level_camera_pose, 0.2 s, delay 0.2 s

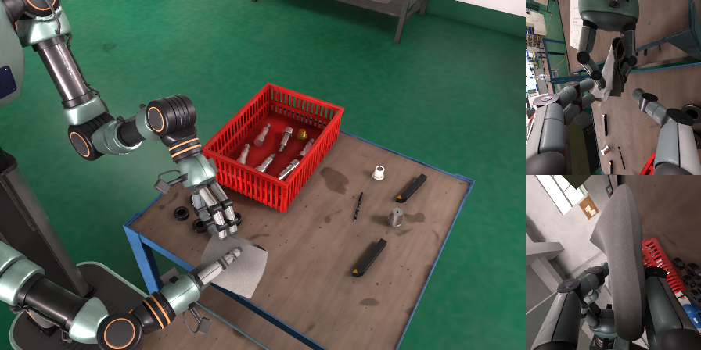R -60 692 452, 74 -1 68, -35 85 39, 2, tips 0 -11 147, 12 9 148, -12 7 148. L -85 664 492, 38 68 -63, -46 73 51, 54, tips 0 36 145, 12 -35 147, -12 -35 147. Camera 1788, 0 72 69, 100 0 0
R485673363574499568465585539002t500500500i500500500m500500500 L479666373538568437454573551054t500500500i500500500m500500500

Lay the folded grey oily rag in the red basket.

R485673363574499567456575549000t500517492i500484493m500486494 L480666372538568437454573551054
